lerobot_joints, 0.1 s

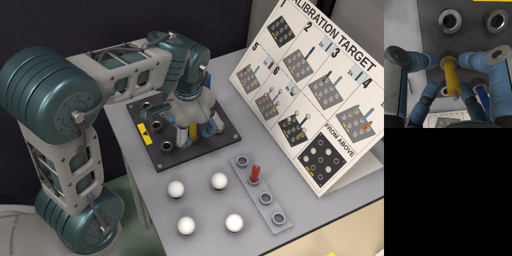R joints 78 -40 -1 124 -5 49 -16, 363 -348 73, 15 -4 -99, 94 -30 15, 48, tips 0 -32 157, 33 0 157, 0 35 157, -33 0 157. Torso joints 533. Base. Camera -207 -368 823, 60 2 -80, 3 -100 -1
{"j1.pos": 78.3, "j2.pos": -40.1, "j3.pos": -1.2, "j4.pos": 124.4, "j5.pos": -4.8, "j6.pos": 48.6, "j7.pos": -16.4, "grip.pos": 30, "thumb_x.pos": 0.0, "thumb_y.pos": -32.1, "thumb_z.pos": 157.0, "index_x.pos": 33.0, "index_y.pos": 0.0, "index_z.pos": 156.6, "middle_x.pos": 0.0, "middle_y.pos": 34.9, "middle_z.pos": 157.4, "ring_x.pos": -32.7, "ring_y.pos": 0.0, "ring_z.pos": 157.0, "t1.pos": 533.1, "forward.pos": 0.0, "left.pos": 0.0, "turn_left.pos": 0.0}

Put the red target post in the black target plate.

{"j1.pos": 78.2, "j2.pos": -40.1, "j3.pos": -1.2, "j4.pos": 124.4, "j5.pos": -4.7, "j6.pos": 48.6, "j7.pos": -16.4, "grip.pos": 29, "thumb_x.pos": 0.0, "thumb_y.pos": -32.4, "thumb_z.pos": 157.1, "index_x.pos": 32.7, "index_y.pos": 0.0, "index_z.pos": 157.6, "middle_x.pos": 0.0, "middle_y.pos": 32.3, "middle_z.pos": 157.4, "ring_x.pos": -31.5, "ring_y.pos": 0.0, "ring_z.pos": 156.9, "t1.pos": 533.1, "forward.pos": 0.2, "left.pos": 0.0, "turn_left.pos": 0.0}
